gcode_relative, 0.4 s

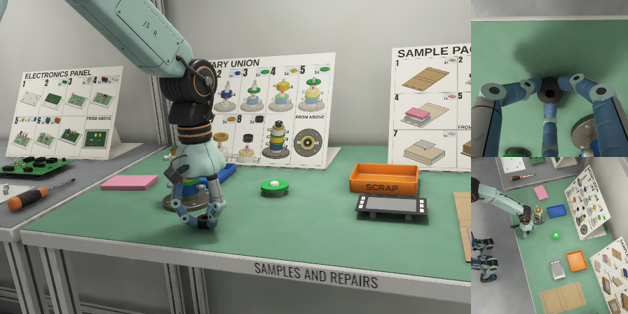R 430 -122 19, 0 0 -100, 50 87 0, 23, tips 0 -19 145, 18 10 146, -17 11 145. Camera -226 -483 352, 88 39 -28, 38 -92 -9

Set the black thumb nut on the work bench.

G91 G1 X-0.1 Y0.2 Z-2.2 A0.0 B0.0 C0.0 S40.0
M100 (thumb) 1.0 0.4 0.7
M100 (middle) -0.1 -1.0 -0.1
